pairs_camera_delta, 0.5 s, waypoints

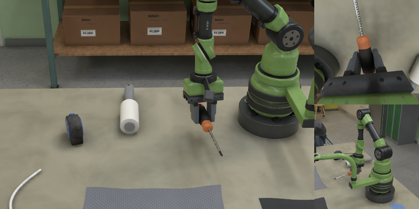R 122 31 1226, 3 93 36, -97 11 -20, 33. Camera 756, 2 -84 -54

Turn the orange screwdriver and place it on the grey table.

position x=-43 y=-83 z=+120 rotation rx=-1.7 ry=+8.3 rz=+7.9 grip=-10
